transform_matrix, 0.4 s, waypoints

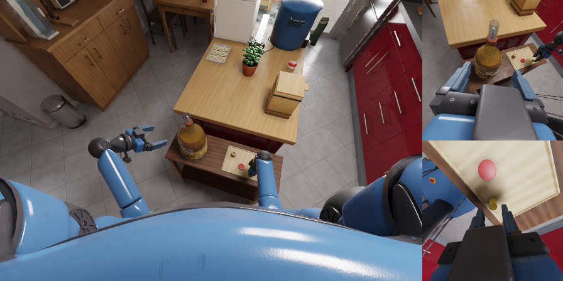R 380 -270 797, 0 0 -100, 69 -72 -1, 40. L 469 224 1124, 53 -63 -57, -77 -64 0, 94. Camera 95 -3 1752, 47 -2 -88, -4 -100 0
right matrix: 0.720 0.694 -0.004 0.380 0.694 -0.720 0.003 -0.270 -0.001 -0.005 -1.000 0.797; gripper: 0.040
left matrix: 0.368 -0.765 0.528 0.469 -0.440 -0.643 -0.627 0.224 0.819 -0.001 -0.573 1.124; gripper: 0.094

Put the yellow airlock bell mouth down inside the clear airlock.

right matrix: 0.720 0.694 0.004 0.380 0.694 -0.720 0.003 -0.271 0.005 0.001 -1.000 0.792; gripper: 0.036
left matrix: 0.368 -0.765 0.528 0.469 -0.440 -0.643 -0.627 0.224 0.819 -0.001 -0.574 1.124
